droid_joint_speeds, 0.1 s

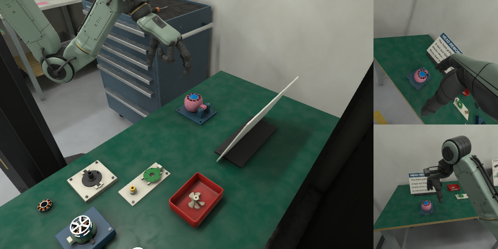R joints -12 11 130 -16 -106 17, 555 60 194, 0 0 -100, 97 -25 0, 115, tips 19 -13 147, 31 125 149, 8 126 150, -13 48 80. Torso joints 663. Base. Camera 711 -661 569, -9 75 -66, 99 13 1

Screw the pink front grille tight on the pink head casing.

done
